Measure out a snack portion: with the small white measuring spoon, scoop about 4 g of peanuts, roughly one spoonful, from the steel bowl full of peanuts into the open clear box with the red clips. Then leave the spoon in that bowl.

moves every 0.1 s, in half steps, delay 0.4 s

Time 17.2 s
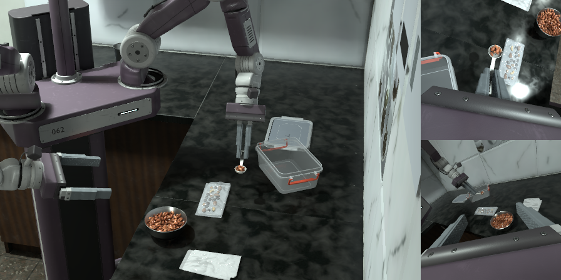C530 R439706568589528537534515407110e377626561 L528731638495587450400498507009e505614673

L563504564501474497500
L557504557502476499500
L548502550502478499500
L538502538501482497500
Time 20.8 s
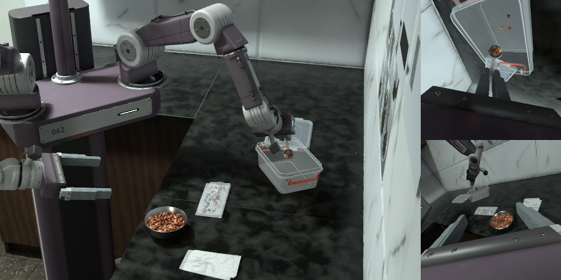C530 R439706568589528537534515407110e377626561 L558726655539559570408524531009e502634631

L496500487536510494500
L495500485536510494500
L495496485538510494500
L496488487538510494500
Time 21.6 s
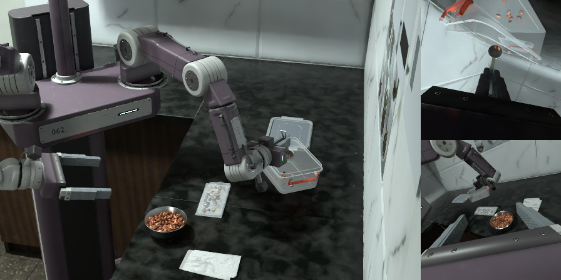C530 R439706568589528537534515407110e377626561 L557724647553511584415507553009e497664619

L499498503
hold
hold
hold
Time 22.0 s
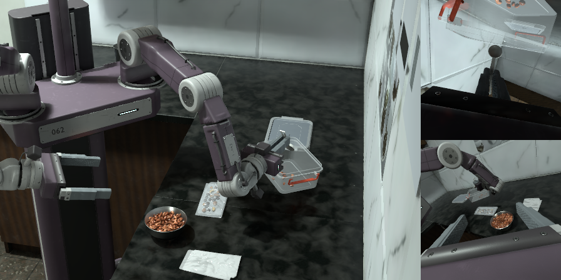C530 R439706568589528537534515407110e377626561 L556722645557496582418500557009e495672618

hold
hold
hold
L489494493496502506500
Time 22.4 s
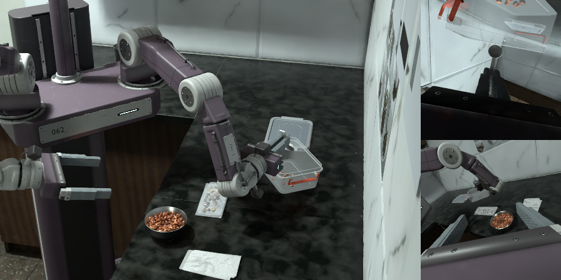C530 R439706568589528537534515407110e377626561 L556722645557496582418500557009e495672618

L476488485491504511500
L462482475484504516500
L454478469480504521500
L448476464476504525500
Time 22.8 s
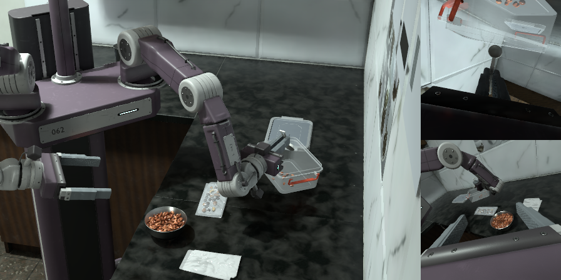C530 R439706568589528537534515407110e377626561 L556722645557498582418500557009e495670617

L446478463475504525500
L445482461473504526500
L445484461473504528500
L445486461473504528500
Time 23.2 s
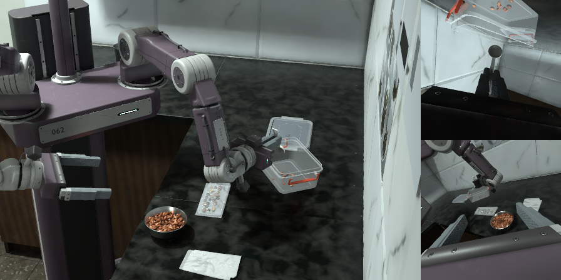C530 R439706568589528537534515407110e377626561 L547718638560517578421496561009e489652613

L447488461473504528500
L446494459475504527500
L446498459475506527500
L447500461473506528500
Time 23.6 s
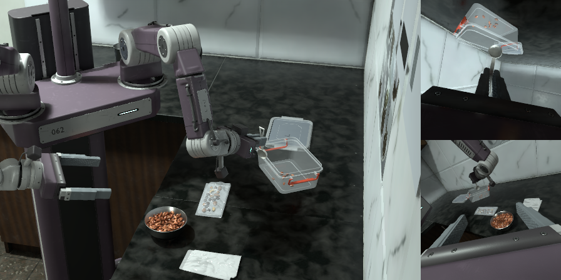C530 R439706568589528538534515407110e377626561 L535714630557543570425493566009e480633615

L447504461473504528500
L448508458473504528500
L448512458473506528500
L446514457473506528500
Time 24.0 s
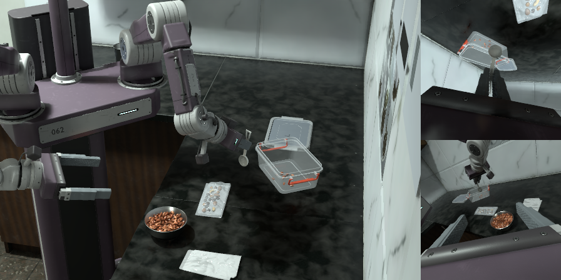C530 R439706568589528537534515407110e377626561 L524714621550565558430492570009e474621620

L446518457473506528500
L446522457473506528500
L446526457474506530500
L445528455474506530500
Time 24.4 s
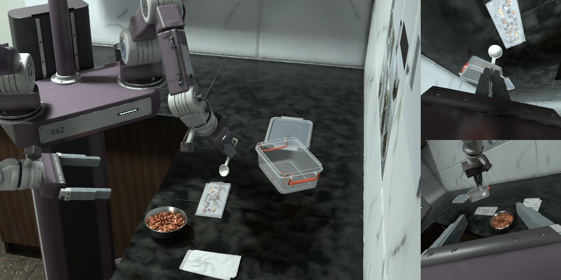C530 R439706568589528537534515407110e377626561 L512716612538583542434492575009e471614624

L445532453473506528500
L445534453473506528500
L445534455473506528500
L448532458475506525500
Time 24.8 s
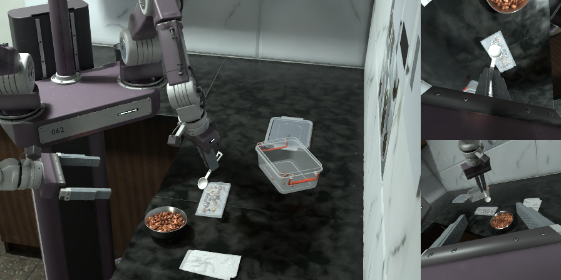C530 R438706568589528537534515407110e377626561 L501722602522595524439494579009e470611627

L456528462478504522500
L465522469483504518500
L476516478485502513500
L488510489
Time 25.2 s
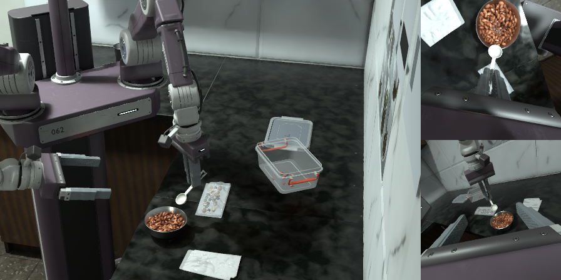C530 R439706568589528537534515407110e377626561 L489729592504600506444497583009e471612626

L497502497497500503500
hold
hold
L496512501
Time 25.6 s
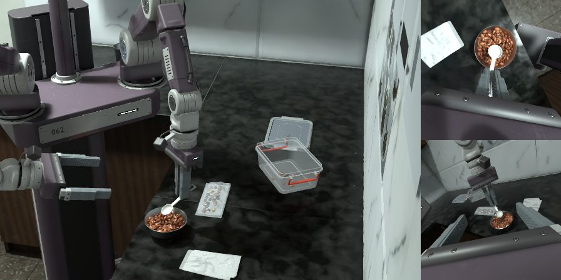C530 R439706568589528537534515407110e377626561 L484733587496600497445500583009e472614625

L494526500
L493534498
L493536498
L494530500
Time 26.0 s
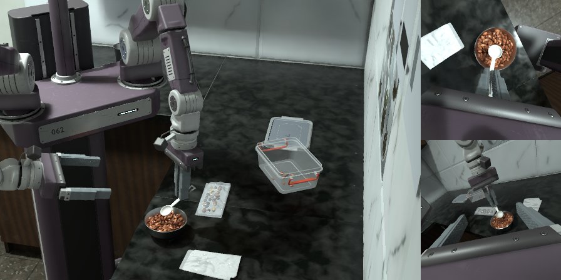C530 R438706568589528537534515407110e377626561 L483734587495600497445500584009e472614624

L494522500498500501500
L493516498
L493514498
L496508499
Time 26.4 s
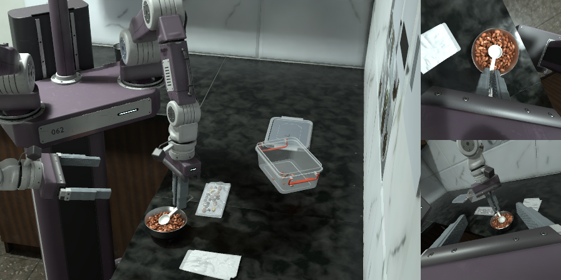C530 R439706568589528537534515407110e377626561 L482741586495600497445500584009e473619620

hold
hold
hold
hold
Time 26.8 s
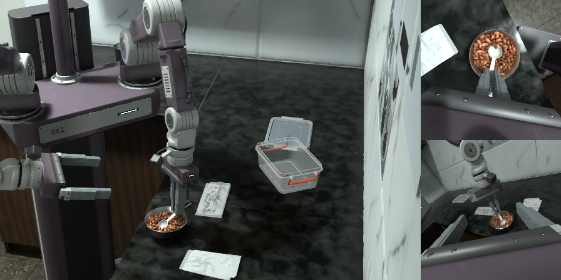C530 R438706568589528537534515407110e377626561 L481744586494600496445500584009e473621619

hold
hold
hold
hold
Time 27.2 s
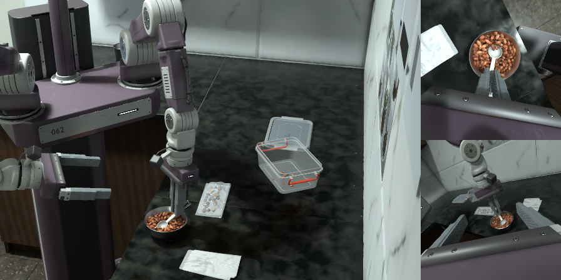C530 R439706568589528537534515407110e377626561 L481744586494600496445500584009e473621619

hold
hold
L501500502500500500517
hold
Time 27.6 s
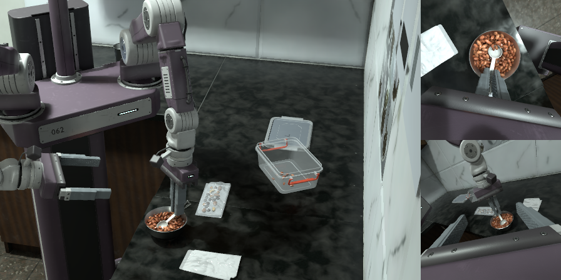C530 R438706568589528537534515407110e377626561 L481744586494600496445500584009e473621619

hold
hold
L499498503
L499486503
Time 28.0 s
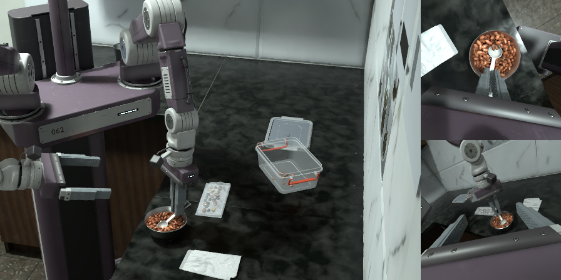C530 R438706568589528537534515407110e377626561 L481744586494600496445500584026e473622619

L501466504500500500511
L504444505
L504428505500500500512
L502424506
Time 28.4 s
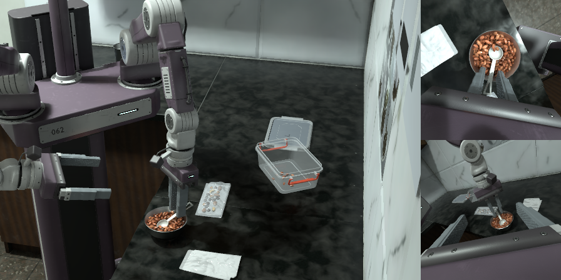C530 R439706568589528537534515407110e377626561 L481743585494600496445500584026e473621619

L501426504500500500511
L503438503
L503454503
L503474503
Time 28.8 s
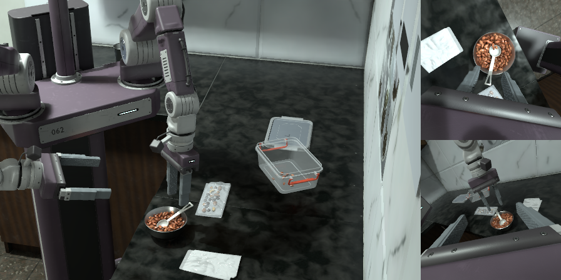C530 R438706568589528537534515407110e377626561 L481730586495600496445500584049e470612626

L501488502
hold
hold
hold
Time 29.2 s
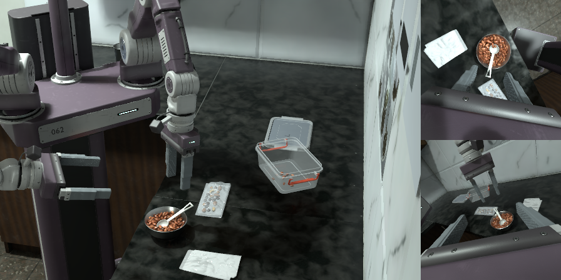C530 R438706568589528537534515407110e377626561 L482720586495600496445501584060e469607631

hold
hold
hold
hold
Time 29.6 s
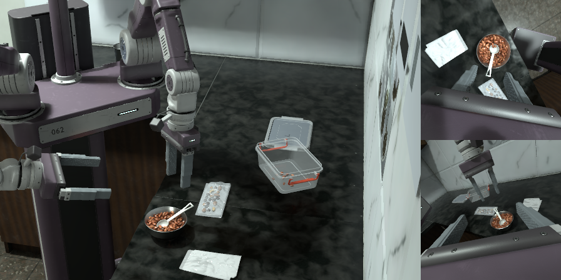C530 R439706568589528537534515407110e377626561 L482719586495600496445500584060e469607631

hold
hold
hold
hold
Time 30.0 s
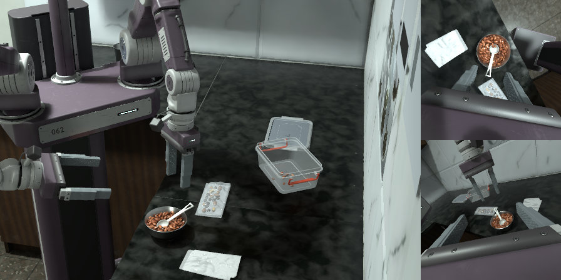C530 R439706568589528537534515407110e377626561 L482719586495600496445500584060e469607631

hold
hold
hold
hold
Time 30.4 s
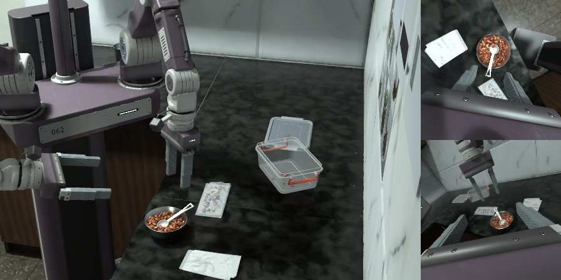C530 R439706568589528537534515407110e377626561 L482719586495600496445500584060e469607631

hold
hold
hold
hold
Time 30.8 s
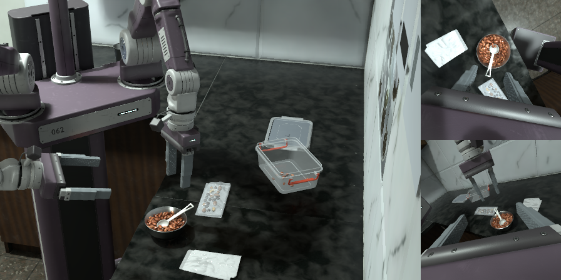C530 R439706568589528537534515407110e377626561 L482719586495600496445500584060e469607631

hold
hold
hold
hold
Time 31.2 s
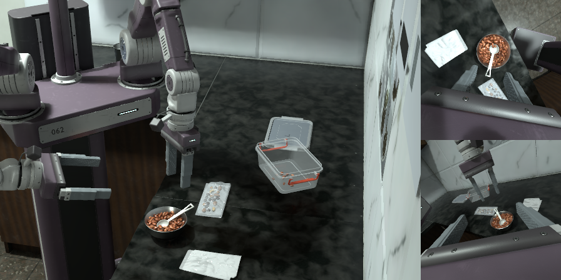C530 R439706568589528537534515407110e377626561 L482719586495600496445500584060e469607631

hold
hold
hold
hold
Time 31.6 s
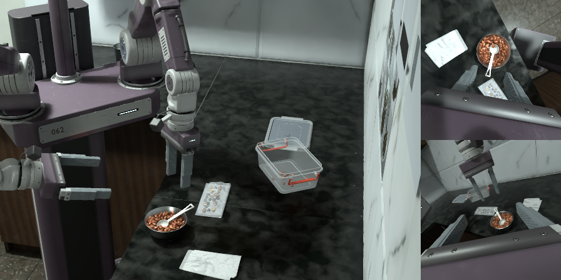C530 R439706568589528537534515407110e377626561 L482719586495600496445500584060e469607631

hold
hold
hold
hold
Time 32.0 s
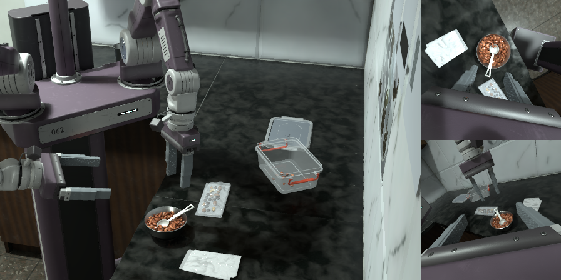C530 R439706568589528537534515407110e377626561 L482719586495600496445500584060e469607631

hold
hold
hold
hold
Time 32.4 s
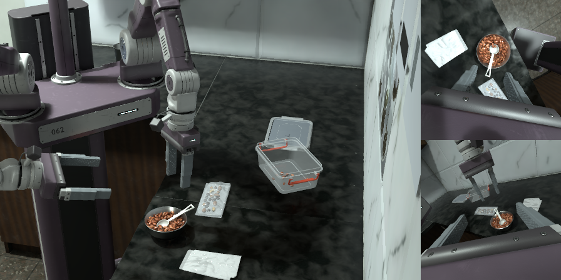C530 R439706568589528537534515407110e377626561 L482719586495600496445500584060e469607631

hold
hold
hold
hold
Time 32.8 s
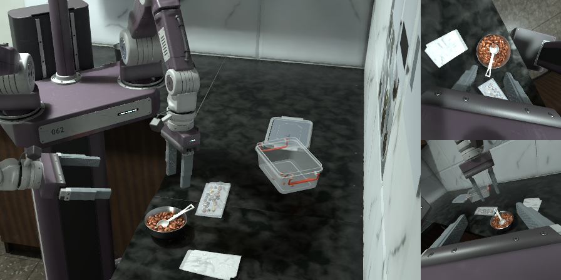C530 R439706568589528537534515407110e377626561 L482719586495600496445500584060e469607631

hold
hold
hold
hold
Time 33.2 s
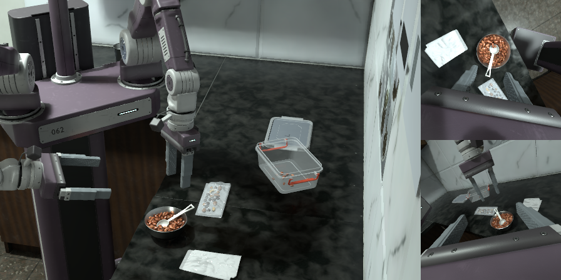C530 R439706568589528537534515407110e377626561 L482719586495600496445500584060e469607631

done
